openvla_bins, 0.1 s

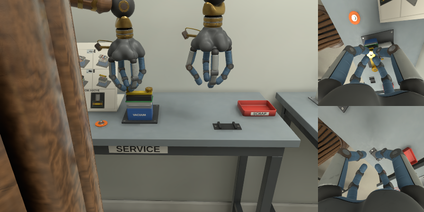R 175 -91 854, 2 90 43, 100 -3 1, 44, tips 0 -32 179, 32 0 179, 0 32 179, -32 0 179. L -114 -77 926, 2 90 43, -50 -36 78, 21, tips 0 21 177, 21 1 178, 1 -19 177, -20 -1 177. Base. Camera 465, -2 -90 -43

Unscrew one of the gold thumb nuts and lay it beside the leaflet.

128 128 128 128 128 128 58 128 128 128 128 128 128 128 128 128 128 128 128 128 128 128 126 95 111 8 128 128 128 127 127 128 127 128 128 128 129 128 128 128 128
